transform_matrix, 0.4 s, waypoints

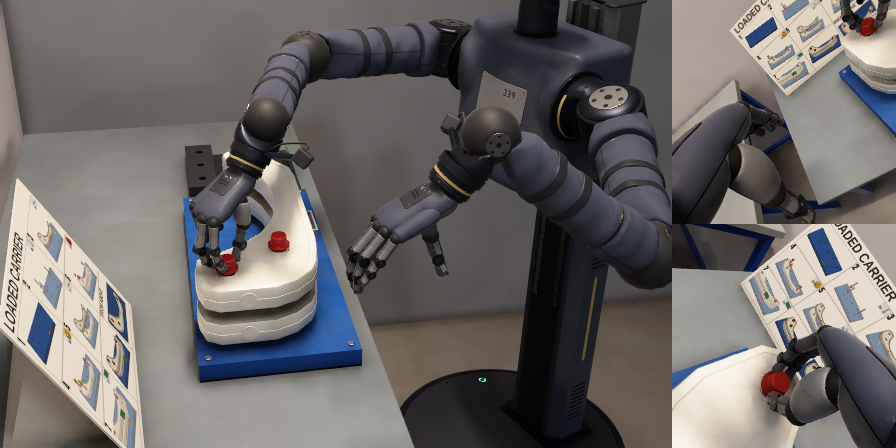R 695 59 162, 0 1 -100, 96 27 1, 19, tips 15 29 124, 24 63 125, 6 63 125, -11 43 56, -22 42 51. L 578 355 257, 0 0 -100, -94 35 0, 96, tips 15 12 123, 21 -106 124, 4 -106 125, -13 -107 122, -28 -104 102. Base. Camera 1198 1229 903, -45 -76 -47, -86 51 1
right matrix: -0.265 0.964 0.004 0.695 0.964 0.265 0.009 0.059 0.007 0.006 -1.000 0.162; gripper: 0.019; thumb: 0.015 0.029 0.124; index: 0.024 0.063 0.125; middle: 0.006 0.063 0.125; ring: -0.011 0.043 0.056; little: -0.022 0.042 0.051
left matrix: -0.346 -0.938 0.002 0.578 -0.938 0.346 -0.001 0.355 0.001 -0.002 -1.000 0.257; gripper: 0.096; thumb: 0.015 0.012 0.123; index: 0.021 -0.106 0.124; middle: 0.004 -0.106 0.125; ring: -0.013 -0.107 0.122; little: -0.028 -0.104 0.102
base: 0.000 0.000 0.000

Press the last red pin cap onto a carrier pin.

right matrix: -0.264 0.964 -0.002 0.696 0.964 0.264 0.006 0.059 0.006 0.000 -1.000 0.171; gripper: 0.032; thumb: 0.015 0.021 0.124; index: 0.024 0.072 0.125; middle: 0.006 0.072 0.125; ring: -0.011 0.042 0.058; little: -0.021 0.041 0.053
left matrix: -0.346 -0.938 0.001 0.579 -0.938 0.346 -0.001 0.355 0.001 -0.002 -1.000 0.257
